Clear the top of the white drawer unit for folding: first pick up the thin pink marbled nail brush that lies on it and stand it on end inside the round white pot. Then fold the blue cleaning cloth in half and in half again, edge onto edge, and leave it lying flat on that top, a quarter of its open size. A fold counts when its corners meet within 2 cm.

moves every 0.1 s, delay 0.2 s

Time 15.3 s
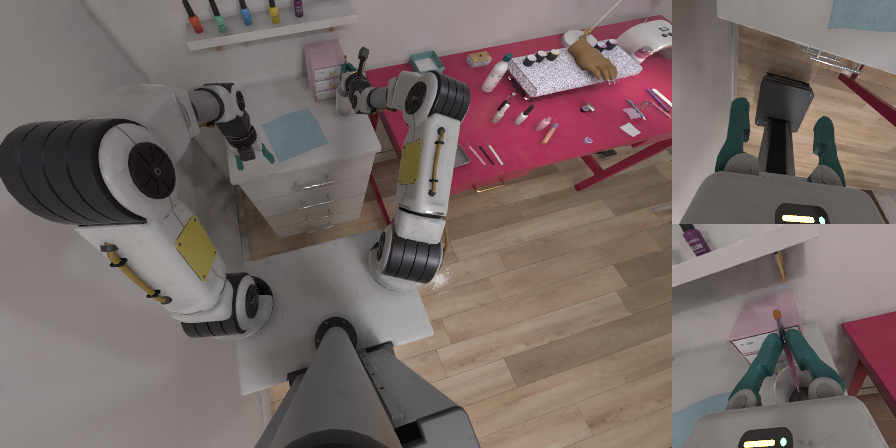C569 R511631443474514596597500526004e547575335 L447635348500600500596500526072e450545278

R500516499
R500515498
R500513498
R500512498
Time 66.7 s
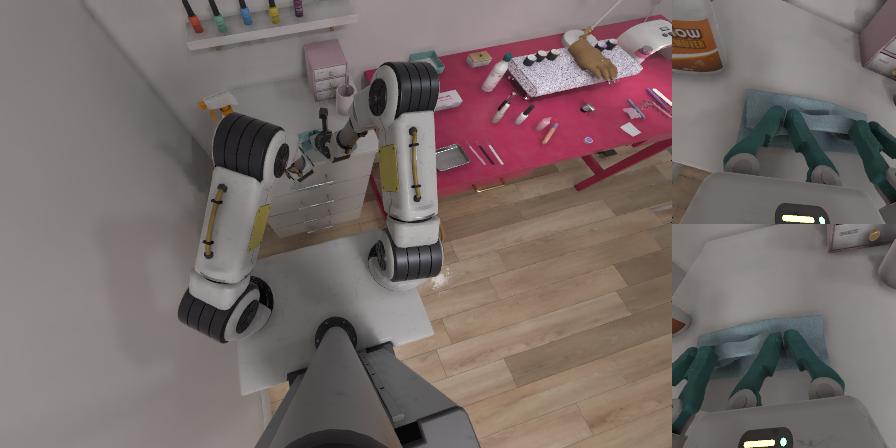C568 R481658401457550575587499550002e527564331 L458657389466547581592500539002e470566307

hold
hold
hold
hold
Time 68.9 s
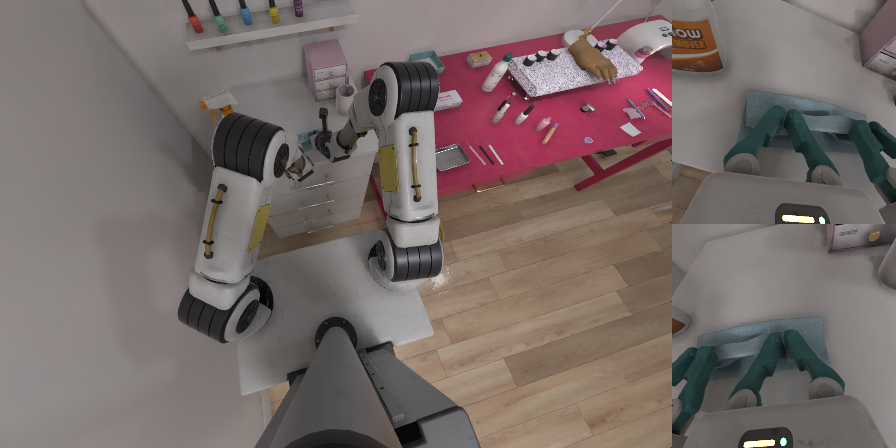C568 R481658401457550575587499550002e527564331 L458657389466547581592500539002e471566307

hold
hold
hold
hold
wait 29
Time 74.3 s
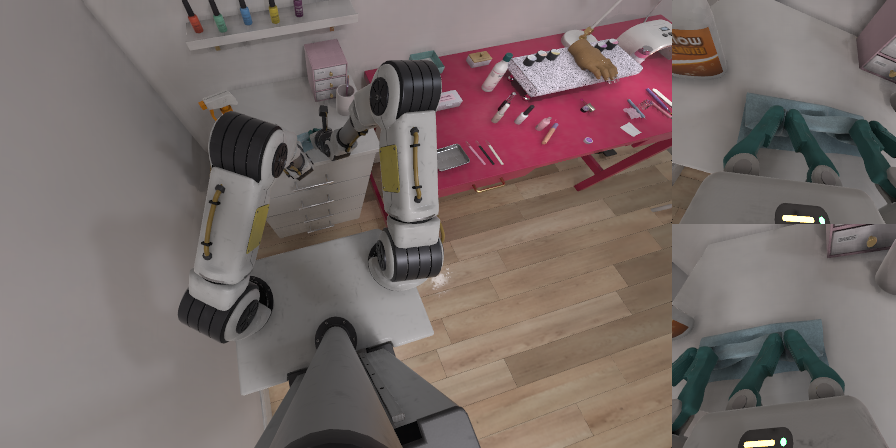C568 R481655402457550575587499550002e528563330 L458655390466547582593500538002e470565306

R500483504501501500500 L500483505500503500500
R501482504 L500482506501503500500
R501481504501501501500 L500481506501503500500
R500480505501502501500 L500481507500504500500
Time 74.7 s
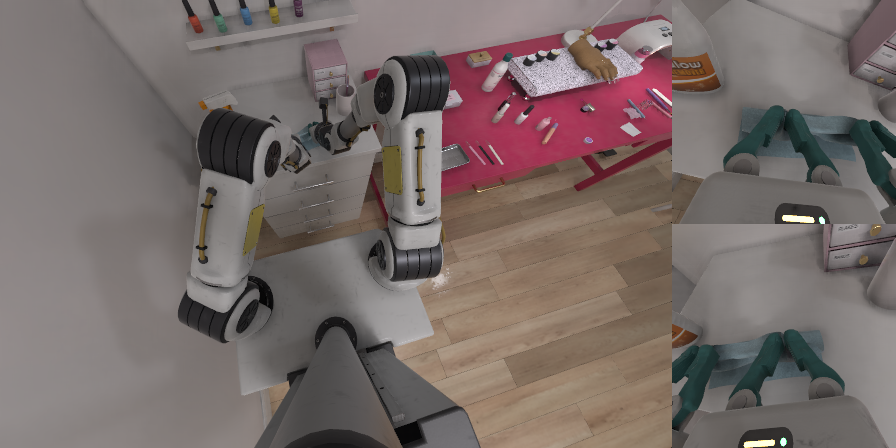C568 R481649404457549576587499549002e528559328 L459649392469547582594500535002e469562304

R500480506 L501480508500504500500
R501479506501502500500 L501479509500505500500
R503479506501502500500 L501479509500505500500
R505479507501503500500 L502478510501506500500
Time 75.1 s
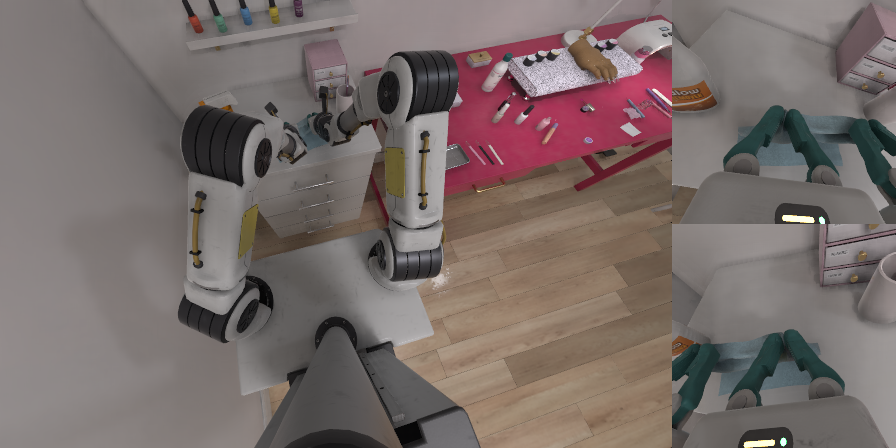C568 R482642406458548577588500547002e529556324 L459642396473547584595500530002e467558301

R505479507501504500500 L503479511501507500500
R506479508501505500500 L505478513501508500500
R506479509501506500500 L506479514501508500500
R508480509501506500500 L506480514501508500500
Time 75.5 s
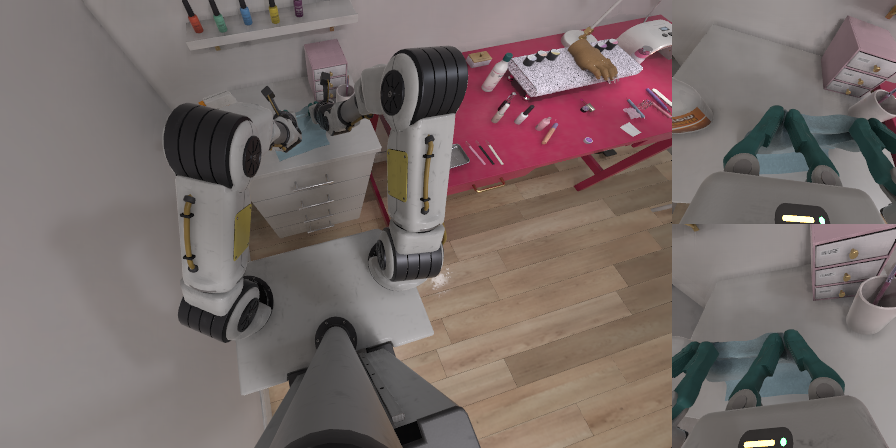C568 R484633409462547580590499543002e529552321 L460633400481547586598500521002e464555299

R508481509501506500500 L506481514501509500500
R509483509501505500500 L507482514501508500500
R508484510500505500500 L508483514500508500500
R508484509500505501500 L508484513500507500500
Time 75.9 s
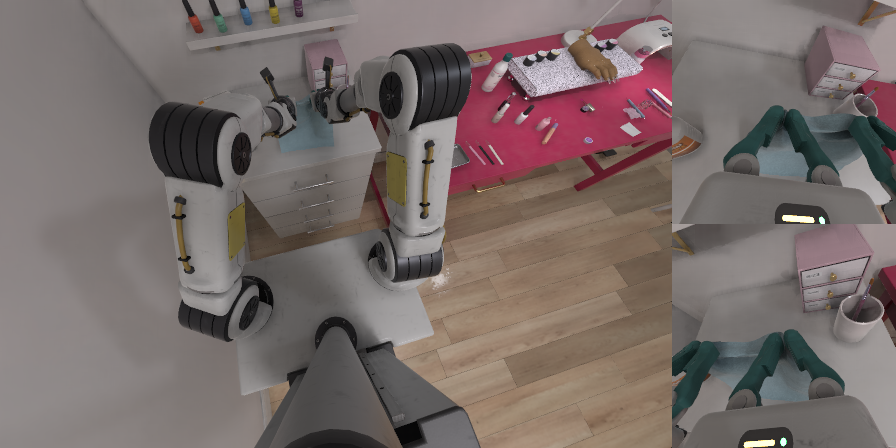C568 R487626413468546583593499536002e528550317 L462626407491546589599501510002e461554299

R508485508500505501500 L506485513500506500500
R508486508501505500500 L506485512501505499500
R507488507501504499500 L507487512501505499500
R507489507500504500500 L506488511500505500500
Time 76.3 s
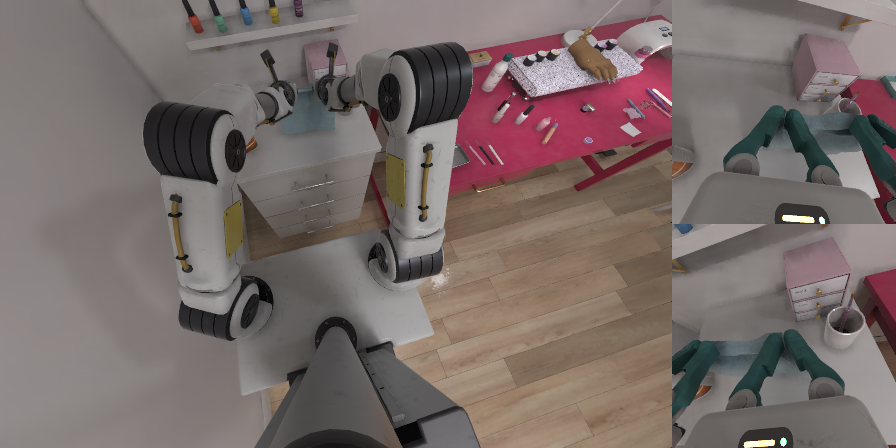C568 R490620417474546585595500530002e527549315 L465620413499546589600501501002e459555300

R507490506500504500500 L506489510500505500500
R507491506500504500500 L506490509500504500500
R506491505 L505492507500503500500
R503494503 L504495504
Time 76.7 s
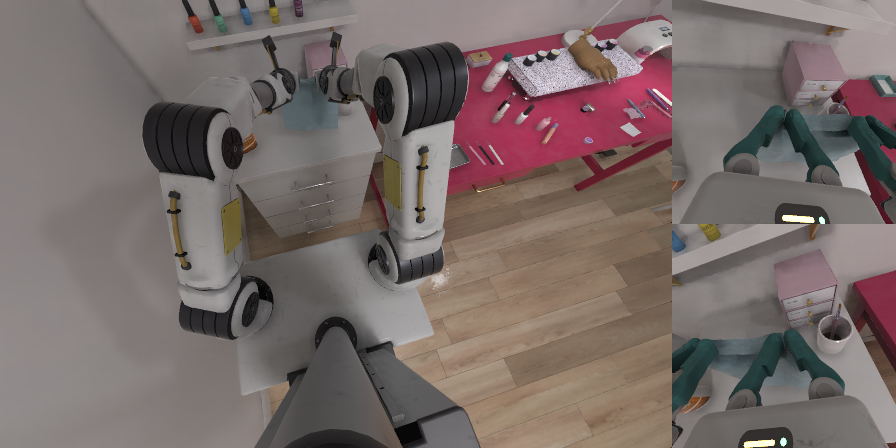C568 R493616420479545586597499524002e526548314 L468615417505546589600500495002e458556301

hold
hold
hold
R500499499500501500500
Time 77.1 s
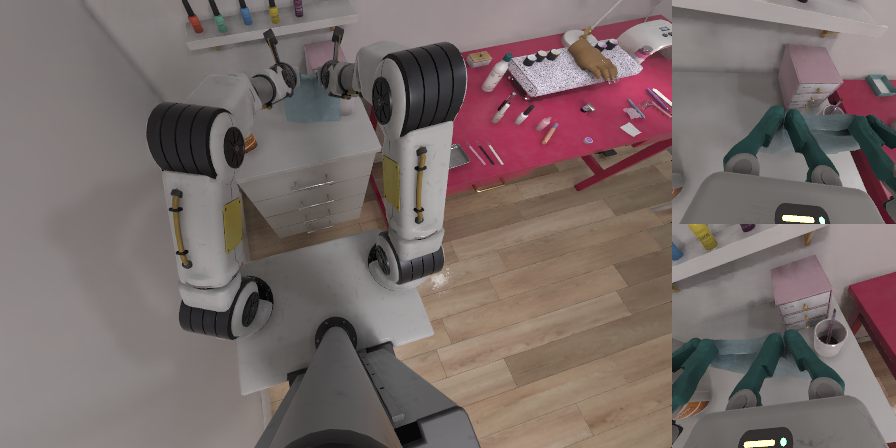C568 R495614422480546587597500523002e525548313 L469614419507546589600500493002e457557302

hold
hold
hold
hold
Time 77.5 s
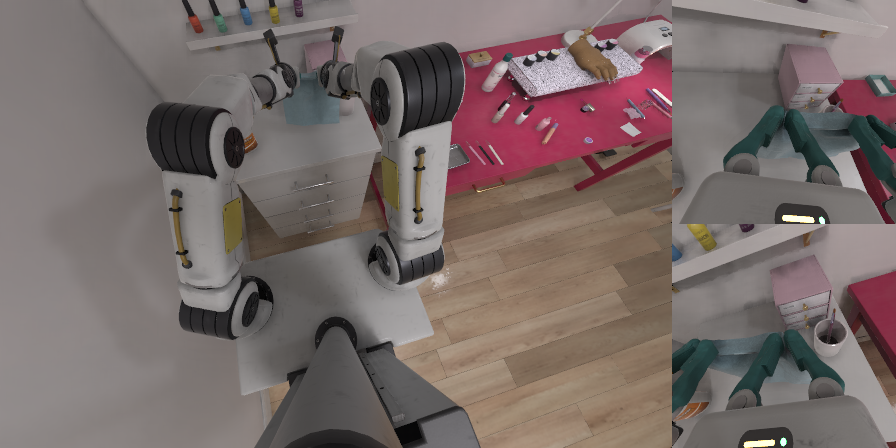C568 R495614422480546587598500522002e525548313 L469614419506546589600500493002e458557302

hold
hold
hold
hold
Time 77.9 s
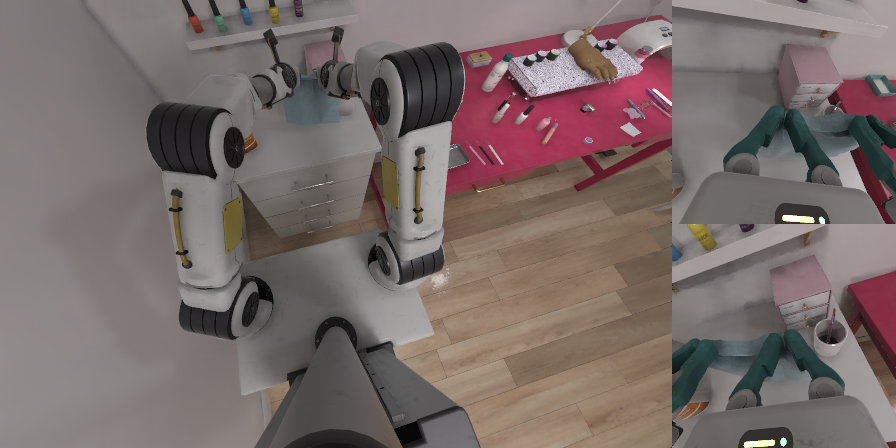C568 R495614422480546587598500522002e525548313 L469614419506546589600500493002e458557302

hold
hold
hold
hold
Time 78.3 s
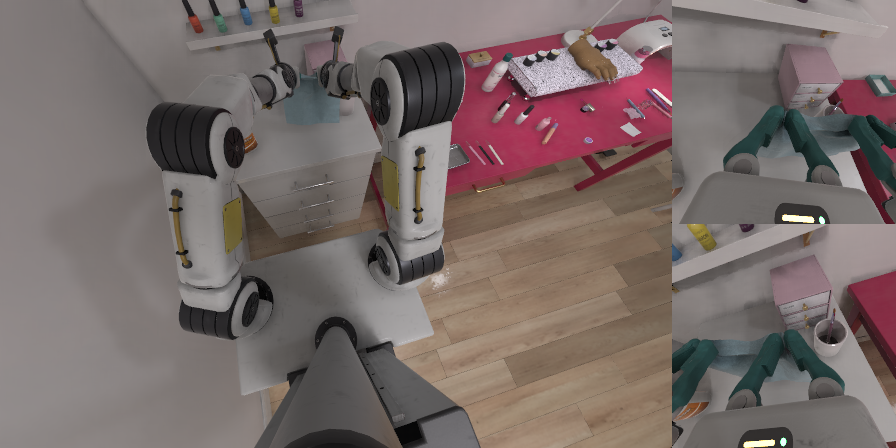C568 R495614422480546587598500522002e525548313 L469614419506546589600500493002e458557302

hold
hold
hold
hold
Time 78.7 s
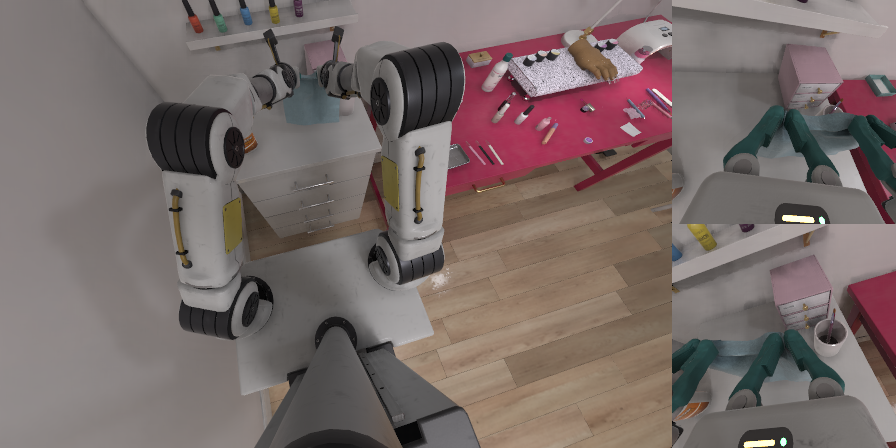C568 R495614422480546587598500522002e525548313 L469614419506546589600500493002e458557302

hold
hold
hold
hold
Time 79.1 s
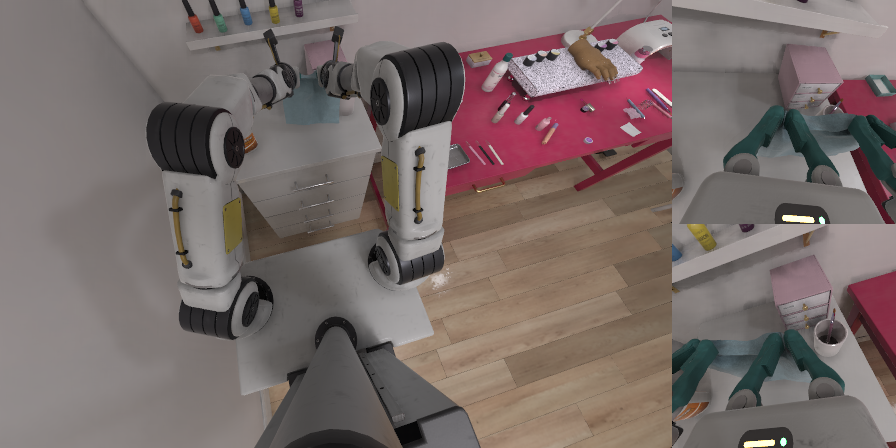C568 R495614422480546587598500522002e525548313 L469614419506546589600500493002e458557302

hold
hold
hold
hold
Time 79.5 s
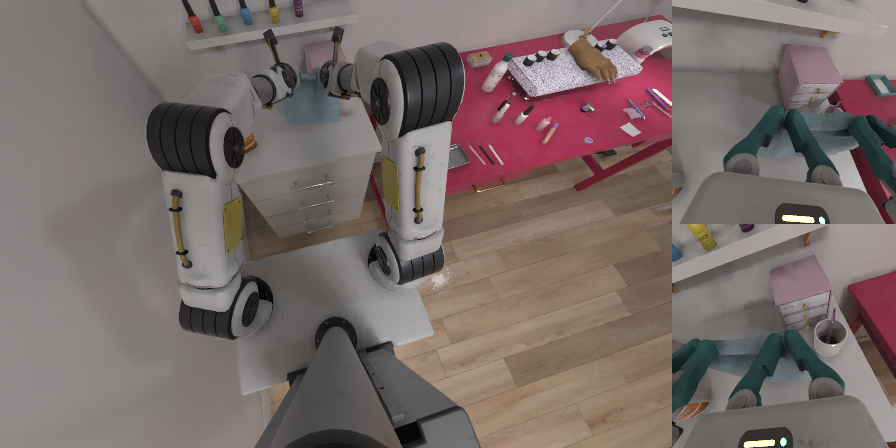C568 R495614422480546587598500522002e525548313 L469614419506546589600500493002e457557302

hold
hold
hold
hold
